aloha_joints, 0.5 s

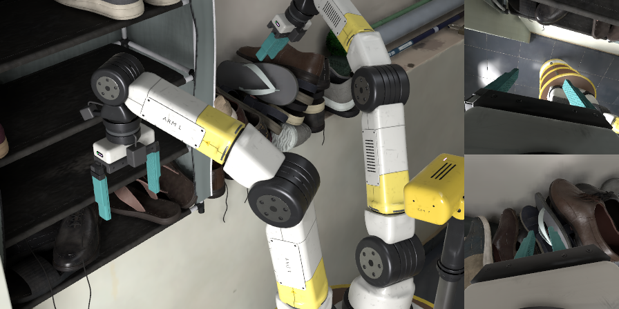R joints 12 16 -11 56 16 79 -19, 657 -350 293, 53 15 -84, -3 -98 -20, 34. L joints 3 -4 -15 69 -11 111 -23, 373 355 320, 0 0 -100, 0 -100 0, 110. Camera -590 1046 1189, 59 -59 -55, -71 -70 0
[0.059, -0.075, -0.268, 1.210, -0.184, 1.946, -0.399, 1.00, 0.209, 0.278, -0.201, 0.980, 0.279, 1.375, -0.327, 0.31]

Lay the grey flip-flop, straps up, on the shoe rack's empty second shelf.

[0.059, -0.075, -0.267, 1.209, -0.184, 1.946, -0.399, 1.00, 0.204, 0.281, -0.198, 1.016, 0.277, 1.337, -0.330, 0.31]
